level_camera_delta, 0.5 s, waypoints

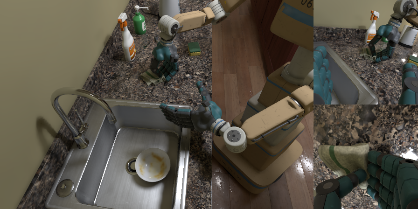R -31 748 836, -17 98 -8, 89 19 42, 1, tips 0 -12 176, 43 14 182, 14 14 182, -14 14 182, -43 14 182. L 63 660 568, -57 11 81, 78 -23 58, 156, tips 0 97 180, 43 -93 183, 14 -93 183, -14 -93 183, -43 -93 183. Camera 1650, -6 77 64, 100 8 0

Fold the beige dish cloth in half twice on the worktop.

R494481497502504495499t500512495i500495498m500495498r500495498l500495498 L500500500
